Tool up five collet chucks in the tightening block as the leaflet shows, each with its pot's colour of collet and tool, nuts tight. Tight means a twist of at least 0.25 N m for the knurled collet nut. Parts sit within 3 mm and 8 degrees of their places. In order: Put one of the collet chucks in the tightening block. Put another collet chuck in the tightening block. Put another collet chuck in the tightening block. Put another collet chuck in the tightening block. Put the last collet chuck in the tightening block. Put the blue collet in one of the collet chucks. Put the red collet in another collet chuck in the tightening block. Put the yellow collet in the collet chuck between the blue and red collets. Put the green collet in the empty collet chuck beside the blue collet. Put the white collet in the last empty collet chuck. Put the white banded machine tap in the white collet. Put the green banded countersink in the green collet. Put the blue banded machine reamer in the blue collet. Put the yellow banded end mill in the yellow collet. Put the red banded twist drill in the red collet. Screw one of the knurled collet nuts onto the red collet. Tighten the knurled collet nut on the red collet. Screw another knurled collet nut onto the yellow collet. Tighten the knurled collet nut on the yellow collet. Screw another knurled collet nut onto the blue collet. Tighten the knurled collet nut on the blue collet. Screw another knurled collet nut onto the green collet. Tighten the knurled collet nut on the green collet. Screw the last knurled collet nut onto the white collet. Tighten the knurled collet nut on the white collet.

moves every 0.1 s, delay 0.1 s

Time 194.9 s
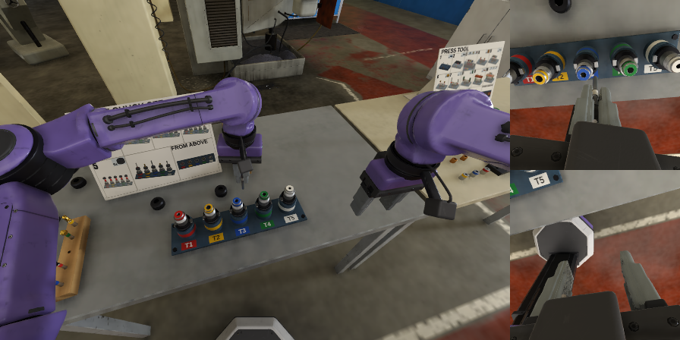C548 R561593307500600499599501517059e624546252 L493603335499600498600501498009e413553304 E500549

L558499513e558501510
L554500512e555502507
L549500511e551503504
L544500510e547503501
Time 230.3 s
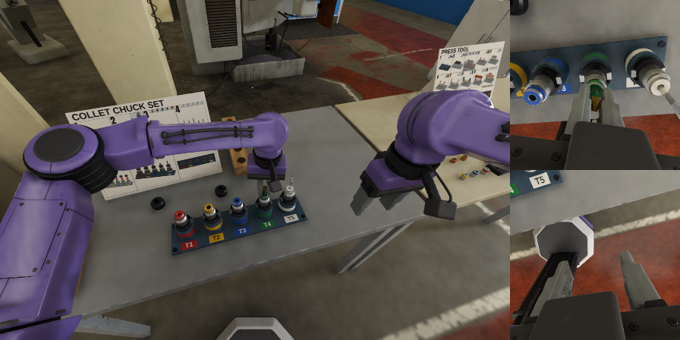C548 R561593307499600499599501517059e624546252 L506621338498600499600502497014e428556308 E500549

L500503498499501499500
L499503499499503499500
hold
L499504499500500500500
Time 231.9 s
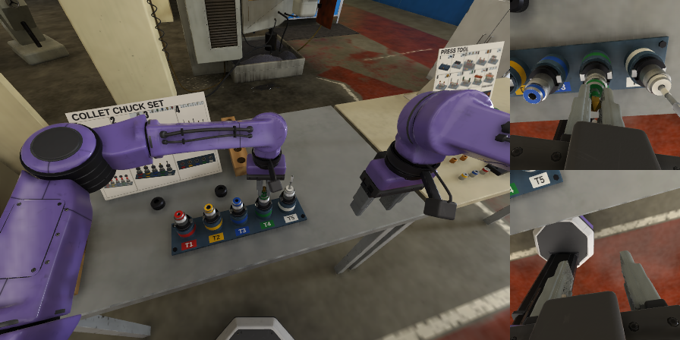C548 R561593307499600500599501517059e624547253 L506621337499600498600501499014e428556308 E500549

L500503500500498500500
L500503500500497500500
L499504499500498500500
L500504499500501500500
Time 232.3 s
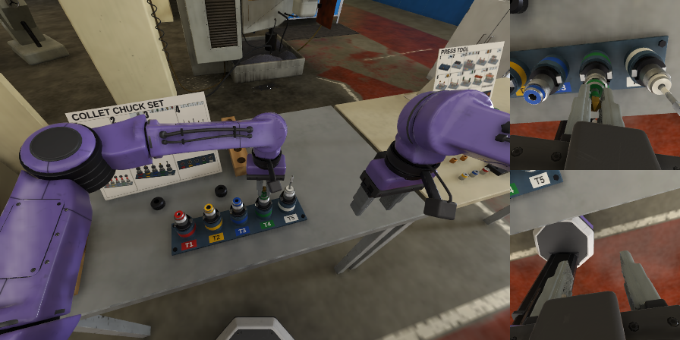C548 R561593307499600500599501517059e624547252 L506621337499600498600501498014e428555308 E500549

L500503499500503500500
L499503500
L499503500499500500500
L499503500499497500500
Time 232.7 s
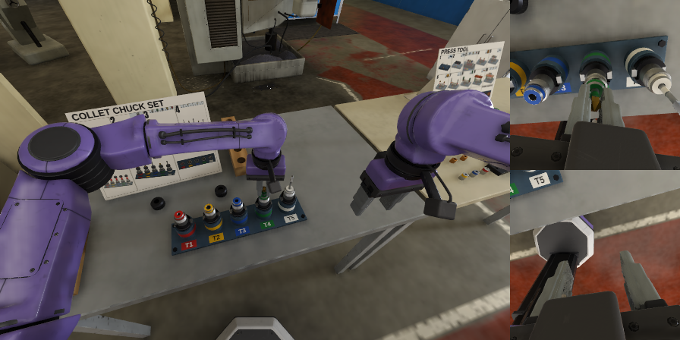C548 R561593307499600499599501517059e624547252 L506621337499600499600501497014e427555308 E500549

hold
L499504500500500501500
L499504501500503501500
L500503501
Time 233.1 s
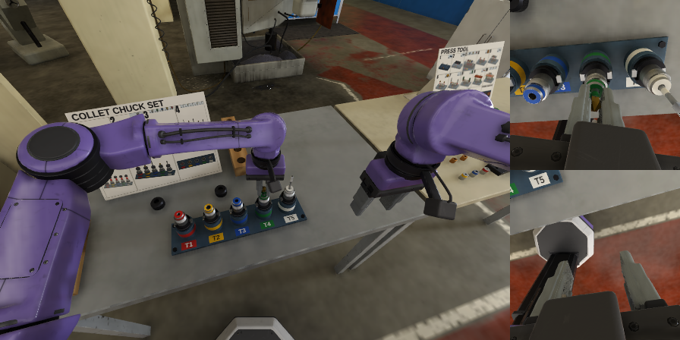C548 R561593307499600499599501517059e624547252 L505621337499600498600501499014e427555308 E500549

L500503501500500501500
L500503501500497500500
hold
L501504501500499500500
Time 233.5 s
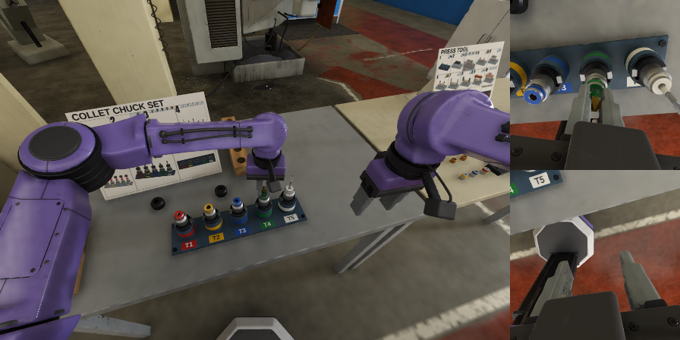C548 R561593307499600500599501517059e624547253 L506621337499600498600501497014e428555308 E500549

L501504500500503500500
L501503500
L501503499500501500500
L501503499500498500500
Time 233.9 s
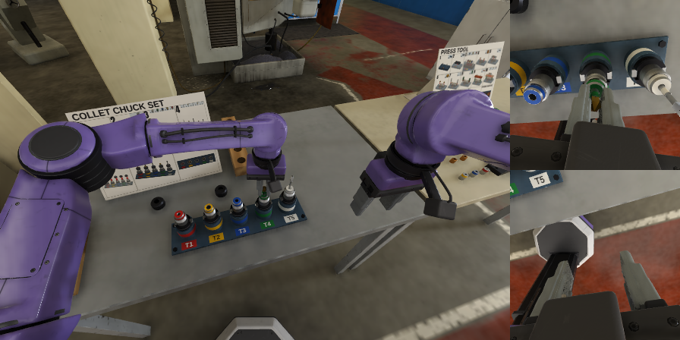C548 R561593307499600500599501517059e624547253 L506621338499600499600501497014e428555308 E500549

L500503498500497500500
L500503498500499500500
L499504499499502500500
L499503499499503500500
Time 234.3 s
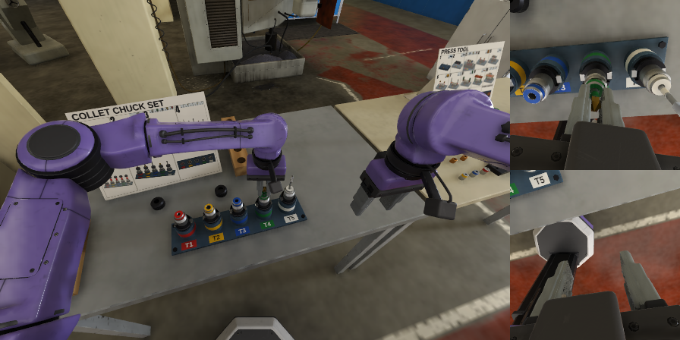C548 R561593307499600499599501517059e624546252 L506621337499600499600501499014e428554307 E500549

L499503499499502500500
L498503499499499500500
L498504500499497500500
L498503501
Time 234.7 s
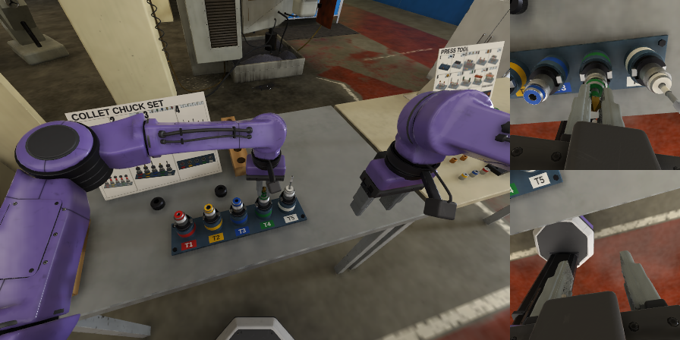C548 R561593307499600499599501517059e624546252 L505621337499600499600501497014e427554307 E500549

L499503502500501501500
L499504502500503501500
hold
hold
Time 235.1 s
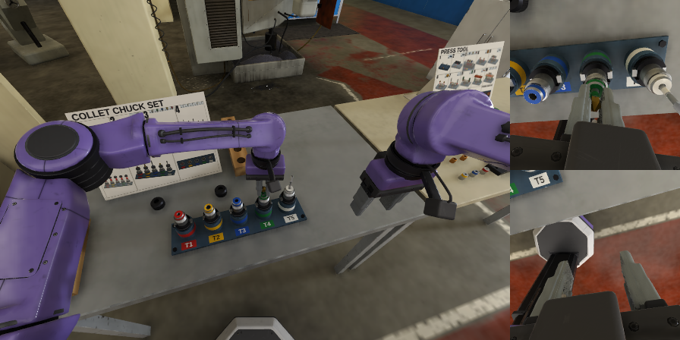C548 R561593307499600500599501517059e624547253 L505621337499600498600501499014e427554308 E500549

hold
hold
L500500501500500500500
hold
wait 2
